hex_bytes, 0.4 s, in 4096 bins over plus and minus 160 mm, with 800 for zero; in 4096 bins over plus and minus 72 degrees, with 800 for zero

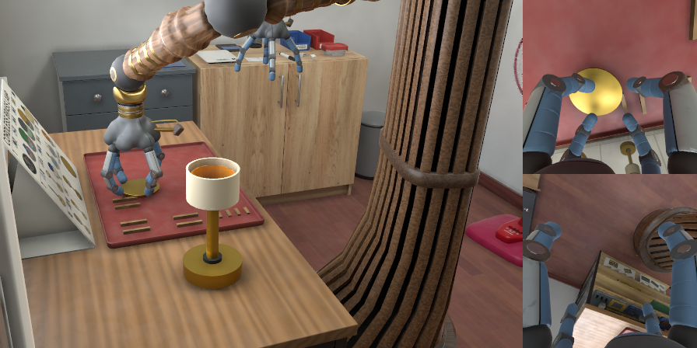R 47 521 2018, 0 100 0, 9 0 -100, 195, tips 0 -110 179, 109 0 179, 0 109 179, -109 0 179. L -288 643 1306, 0 100 0, 76 0 -65, 77, tips 0 50 178, 46 0 178, 0 -47 178, -47 0 177. Base. Camera 681, 2 42 91, 100 -4 0

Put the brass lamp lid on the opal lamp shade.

8018067FC8008008000008008008008008008008008008008008008008017FF7EE8008008006EA8008D580F90180081380070C8136FB800810800800800
